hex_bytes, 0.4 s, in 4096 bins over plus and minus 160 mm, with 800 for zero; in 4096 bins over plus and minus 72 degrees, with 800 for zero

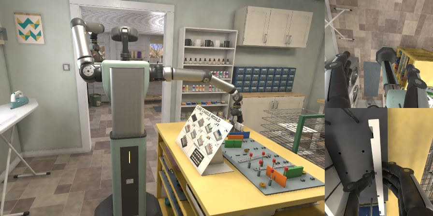R 625 543 1518, 6 100 -1, 97 -5 23, 7, tips 0 -14 145, 23 11 146, 0 11 147, -23 11 147. L -583 68 1727, 0 100 0, 97 0 24, 126, tips 0 76 145, 23 -74 147, 0 -74 147, -23 -74 147. Base. Camera 1432, 1 26 96, 100 -3 0

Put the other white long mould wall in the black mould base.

7FB7F980A800800800EDA80076683980086481F80086C82380085E81A8047FD802800800800000800800800800800800800800800800800800800800800
